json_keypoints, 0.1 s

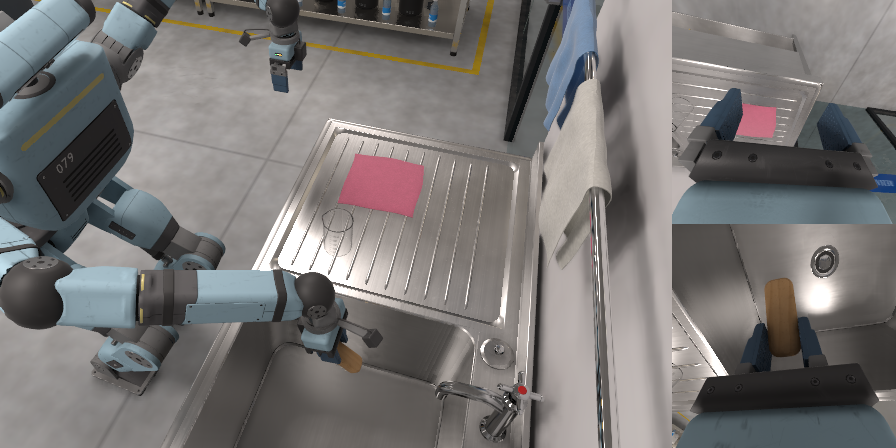R 818 -255 958, 22 0 -98, 0 -100 0, 35. L 507 354 1118, 0 0 -100, 0 100 0, 94. Camera 944 -663 1831, -19 62 -76, 96 29 0
{"right": {"points": [792.2, -254.7, 1075.5, 818.3, -227.3, 958.4, 818.3, -282.2, 958.4]}, "left": {"points": [506.8, 353.9, 1237.8, 506.9, 410.9, 1117.8, 507.0, 296.9, 1117.8]}}

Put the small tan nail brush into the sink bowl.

{"right": {"points": [791.3, -255.1, 1021.8, 816.5, -232.9, 904.4, 816.5, -277.8, 904.5]}, "left": {"points": [507.6, 353.6, 1237.6, 507.6, 410.6, 1117.6, 507.6, 296.6, 1117.5]}}
